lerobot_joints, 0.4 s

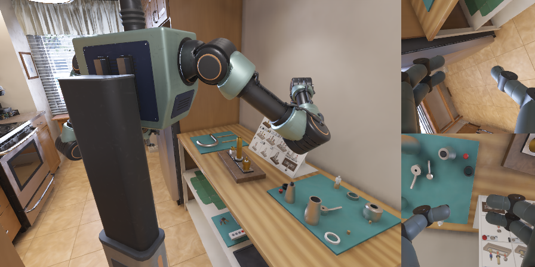R joints 13 47 100 50 -110 -47, 455 -457 1136, 0 0 -100, 57 82 0, 41, tips 0 -30 129, 12 29 130, -12 29 131. L joints -22 18 120 0 -54 21, 458 327 1030, 69 13 -72, -71 -8 -70, 60, tips 0 39 145, 12 -38 147, -12 -38 146. Torso joints 937. Base. Camera -434 -426 1498, 84 40 -37, 42 -91 -5
{"right_j1.pos": 13.4, "right_j2.pos": 47.5, "right_j3.pos": 99.8, "right_j4.pos": 49.6, "right_j5.pos": -109.8, "right_j6.pos": -47.5, "right_grip.pos": 33, "right_thumb_x.pos": 0.0, "right_thumb_y.pos": -29.7, "right_thumb_z.pos": 129.3, "right_index_x.pos": 11.5, "right_index_y.pos": 28.7, "right_index_z.pos": 130.3, "right_middle_x.pos": -11.5, "right_middle_y.pos": 28.7, "right_middle_z.pos": 130.5, "left_j1.pos": -22.4, "left_j2.pos": 18.5, "left_j3.pos": 119.7, "left_j4.pos": 0.5, "left_j5.pos": -54.4, "left_j6.pos": 21.3, "left_grip.pos": 48, "left_thumb_x.pos": 0.0, "left_thumb_y.pos": 39.1, "left_thumb_z.pos": 145.3, "left_index_x.pos": 11.5, "left_index_y.pos": -38.0, "left_index_z.pos": 146.8, "left_middle_x.pos": -11.5, "left_middle_y.pos": -38.4, "left_middle_z.pos": 146.4, "t1.pos": 937.1, "forward.pos": 0.0, "left.pos": 0.0, "turn_left.pos": 0.0}

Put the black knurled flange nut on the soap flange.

{"right_j1.pos": 13.4, "right_j2.pos": 47.6, "right_j3.pos": 100.1, "right_j4.pos": 49.7, "right_j5.pos": -110.0, "right_j6.pos": -47.2, "right_grip.pos": 33, "right_thumb_x.pos": 0.0, "right_thumb_y.pos": -29.4, "right_thumb_z.pos": 128.8, "right_index_x.pos": 11.5, "right_index_y.pos": 28.4, "right_index_z.pos": 130.1, "right_middle_x.pos": -11.5, "right_middle_y.pos": 28.4, "right_middle_z.pos": 130.3, "left_j1.pos": -22.4, "left_j2.pos": 18.7, "left_j3.pos": 119.9, "left_j4.pos": 0.6, "left_j5.pos": -54.6, "left_j6.pos": 21.4, "left_grip.pos": 48, "left_thumb_x.pos": 0.0, "left_thumb_y.pos": 39.4, "left_thumb_z.pos": 145.3, "left_index_x.pos": 11.5, "left_index_y.pos": -38.3, "left_index_z.pos": 146.7, "left_middle_x.pos": -11.5, "left_middle_y.pos": -38.3, "left_middle_z.pos": 146.4, "t1.pos": 931.2, "forward.pos": 0.0, "left.pos": 0.0, "turn_left.pos": 0.0}
